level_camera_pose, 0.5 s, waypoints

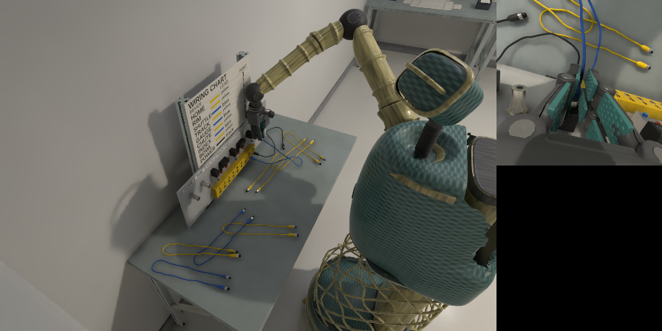R 7 921 1148, 5 100 -4, -49 -1 -87, 10. Base. Camera 1109, -3 70 71, 100 5 0
R502730537505600496451499413010 B500500500

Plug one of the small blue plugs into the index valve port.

R501730538504600497451499413000
